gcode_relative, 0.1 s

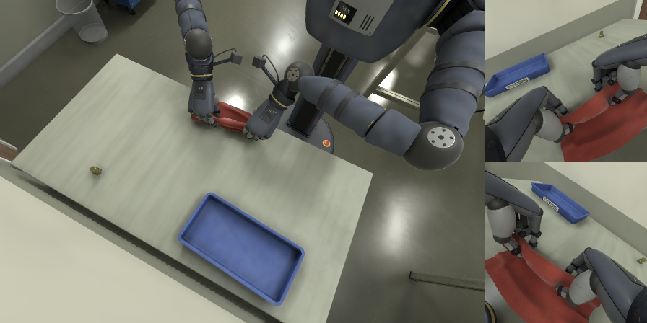R 463 -207 894, -9 21 -97, 92 38 0, 7, tips 19 29 124, 16 58 125, 7 45 62, -10 43 56, -22 42 51. L 440 -105 905, 1 -31 -95, -100 -5 0, 1, tips 15 -33 124, 16 -54 125, 6 -45 66, -10 -42 59, -21 -41 53. Camera 756 48 1536, -33 -16 -93, -54 84 5

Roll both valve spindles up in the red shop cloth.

T1 G91 G1 X0.0 Y0.0 Z0.0 A0.0 B0.0 C0.0 S0.0
T2 G91 G1 X0.0 Y0.0 Z0.0 A0.0 B0.0 C0.0 S0.0
T2 M100 (index) 0.0 0.2 0.9
